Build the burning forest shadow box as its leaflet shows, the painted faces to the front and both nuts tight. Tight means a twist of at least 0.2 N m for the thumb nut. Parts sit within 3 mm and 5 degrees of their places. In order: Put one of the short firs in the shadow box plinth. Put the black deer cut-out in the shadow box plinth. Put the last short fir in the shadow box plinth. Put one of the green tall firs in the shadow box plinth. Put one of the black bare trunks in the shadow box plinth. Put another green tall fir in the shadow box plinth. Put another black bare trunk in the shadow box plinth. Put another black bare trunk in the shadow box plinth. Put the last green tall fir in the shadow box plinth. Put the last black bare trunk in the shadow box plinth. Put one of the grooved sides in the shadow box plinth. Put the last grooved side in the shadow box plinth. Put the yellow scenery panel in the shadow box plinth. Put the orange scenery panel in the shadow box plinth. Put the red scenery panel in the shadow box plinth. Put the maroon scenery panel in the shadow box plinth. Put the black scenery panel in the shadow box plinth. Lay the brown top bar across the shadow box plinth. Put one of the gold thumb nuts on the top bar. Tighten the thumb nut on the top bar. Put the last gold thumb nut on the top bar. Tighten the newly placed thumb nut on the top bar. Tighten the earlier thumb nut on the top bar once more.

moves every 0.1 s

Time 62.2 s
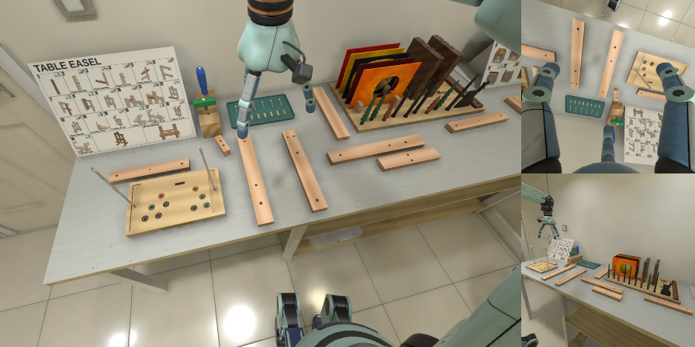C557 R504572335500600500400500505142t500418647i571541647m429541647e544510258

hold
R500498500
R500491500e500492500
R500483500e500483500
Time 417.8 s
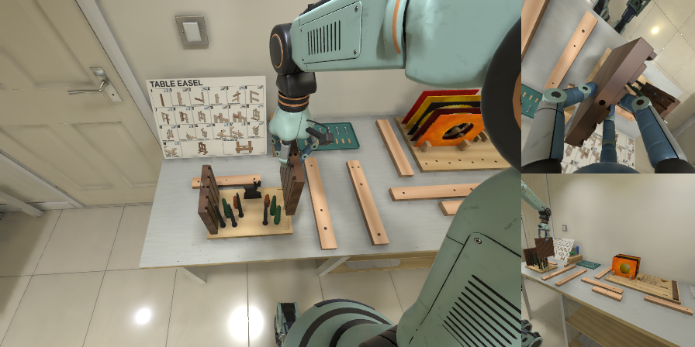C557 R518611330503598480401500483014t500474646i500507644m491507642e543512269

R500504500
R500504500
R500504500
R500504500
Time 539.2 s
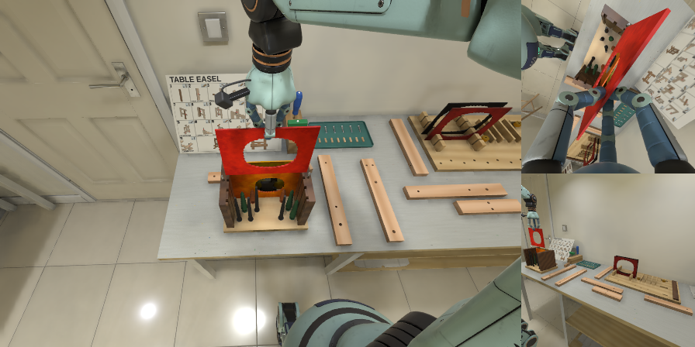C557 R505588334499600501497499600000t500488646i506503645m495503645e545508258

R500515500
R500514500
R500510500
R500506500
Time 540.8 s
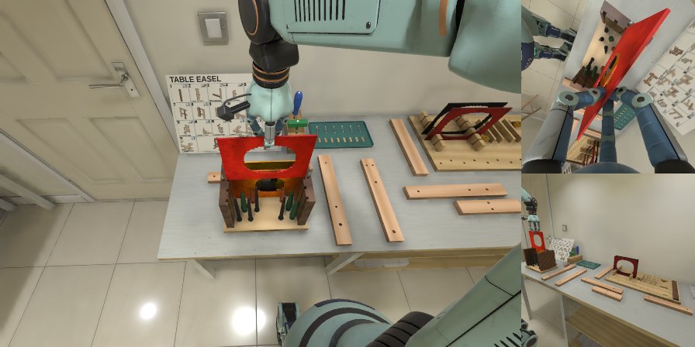C557 R505594334499600501497499600000t500488646i506503645m495503645e544508259

R500503499
R500503499
R500503499
R501503500
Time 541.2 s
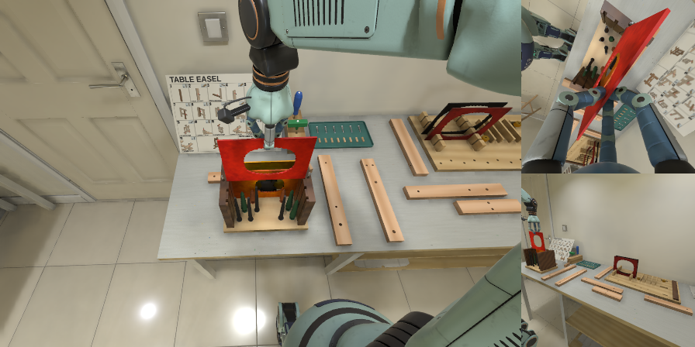C557 R505596334499600501497499600000t500488646i506503645m495503645e544508259

R501504500
R500504500
hold
hold
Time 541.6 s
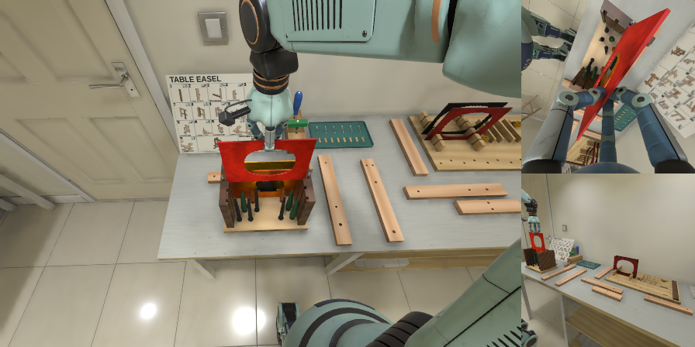C557 R505597334499600501497499600000t500488646i506503645m495503645e544508259

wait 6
R500501500
R500503501
R501505501
R500506500
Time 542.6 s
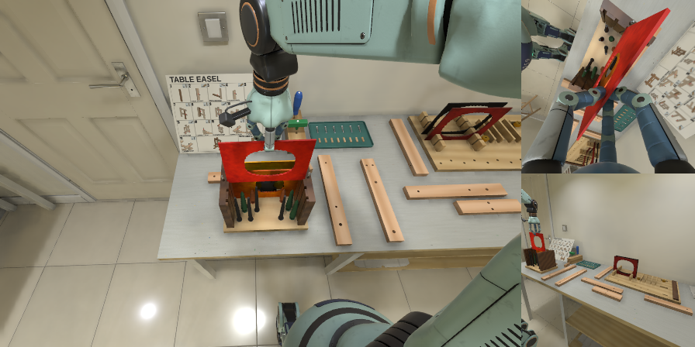C557 R505598334499600501497499600000t500488646i506503645m495503645e544509260

R500506500
R500505500
R500505500
R499505500
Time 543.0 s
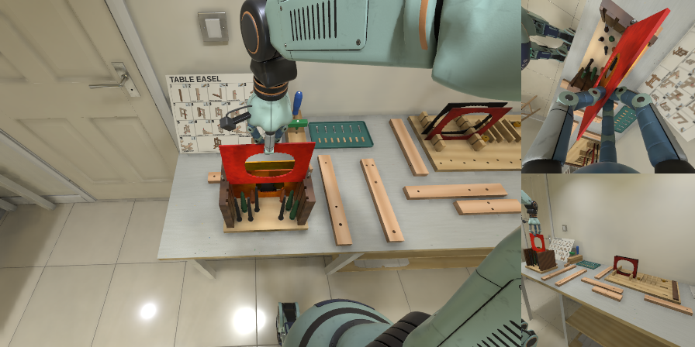C557 R505600334499600501497499600000t500488646i506503645m495503645e544509261

R500505500
R500505499
R500506499
R500506499
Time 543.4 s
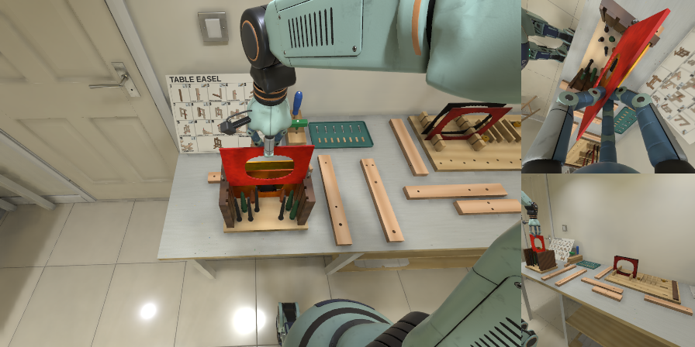C557 R505603334499600501497499600000t500488646i506503645m495503645e543509261

R500505499
R501505500500501501500
R501506500
R501506500500500500500
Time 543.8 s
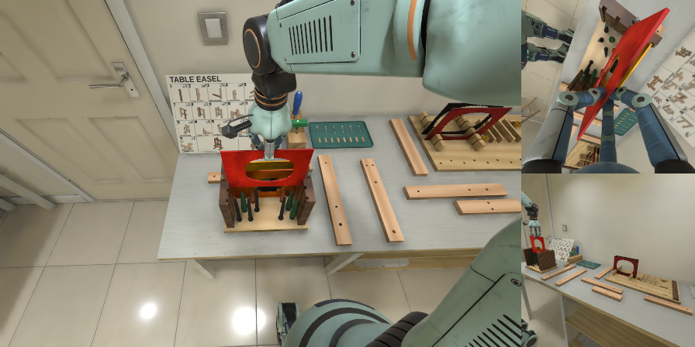C557 R505605334498600501498499600000t500488646i506503645m495503645e543509262

R500505500
R500505500
R500505500
R500506499
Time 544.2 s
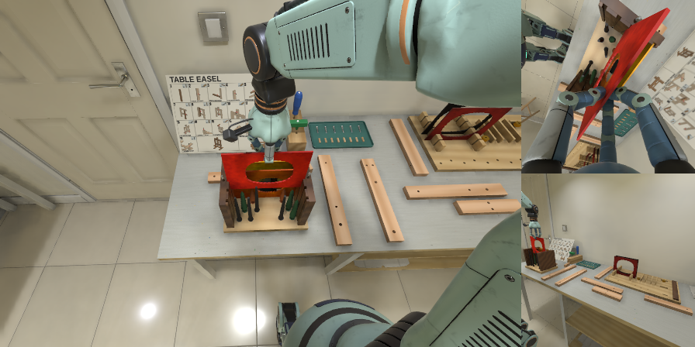C557 R505608334498600501497499600000t500488646i506503645m495503645e543510263

R500506499
R500505500
R500505500
R500506500
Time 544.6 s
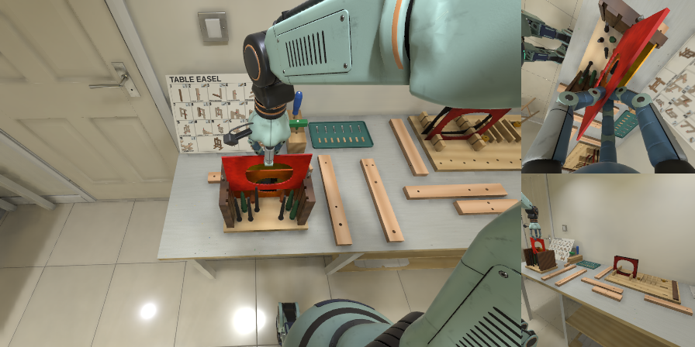C557 R505610334498600501497499600000t500488646i506503645m495503645e542510263

R500506500
R500506500
R500506500
R500506500
